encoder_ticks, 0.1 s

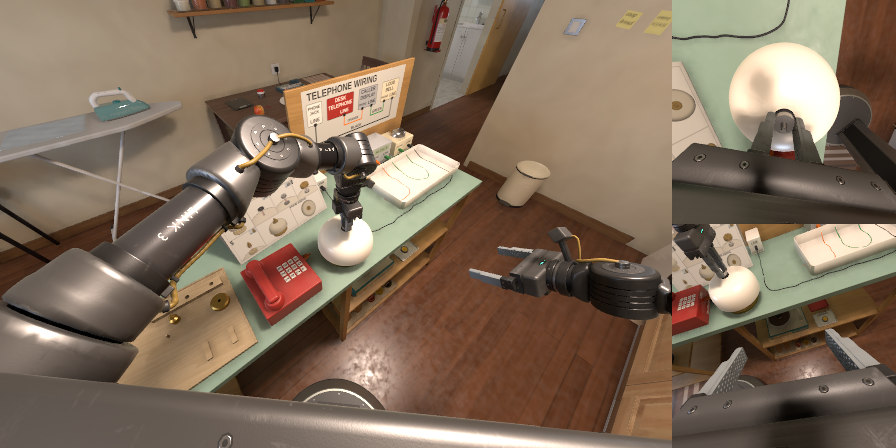R joints 94 87 -118 131 -20 -13 -99, 453 -351 228, 60 47 -64, 61 -79 0, 110. L joints 94 -13 -128 48 -62 28 -85, 621 11 146, 0 1 -100, -89 -47 -1, 25. Torso joints 814. Base. Head 5 49. Camera 128 6 707, 66 5 -75, 8 -100 0
3117,3038,706,3539,1823,1905,918,110,3118,1899,588,2594,1346,2366,1076,25,814,0,0,2048,2099,2603

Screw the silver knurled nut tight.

3117,3038,706,3540,1822,1905,919,110,3119,1901,587,2598,1347,2368,719,21,814,0,0,2048,2100,2603
